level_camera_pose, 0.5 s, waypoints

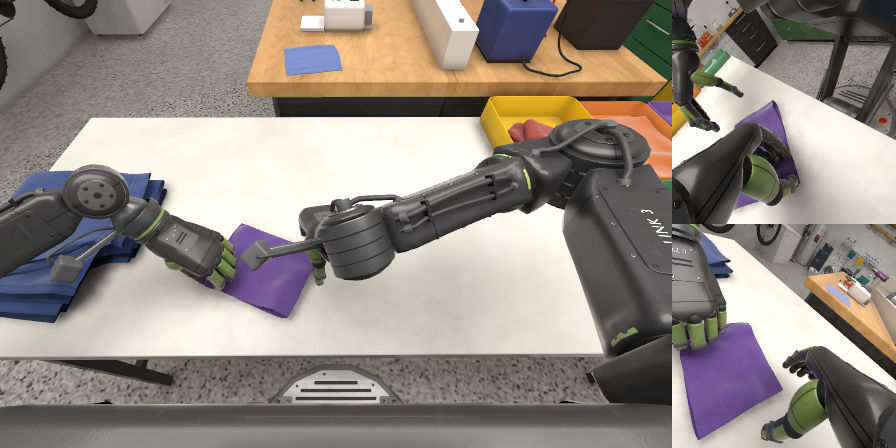R -40 442 245, -11 99 -2, -25 0 97, 85, tips 15 -3 124, 21 97 125, 4 97 125, -12 97 122, -27 95 107. L -235 489 216, -7 100 2, -96 -8 25, 25, tips 15 -28 124, 21 -67 125, 4 -68 125, -13 -67 122, -27 -69 109. Base. Head 0 55. Camera 508, 0 82 57, 100 0 0
R490611311489599498475500597085t500500500i500500500m500500500r500500500l500500500 L441622304493600502404492525025t500500500i500500500m500500500r500500500l500500500 B500500500 E500500

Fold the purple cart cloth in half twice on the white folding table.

Rl500502499 L442623304493600501403493525013t500494499i500505499m500502501r500506500l500507500 B499500500 E498500
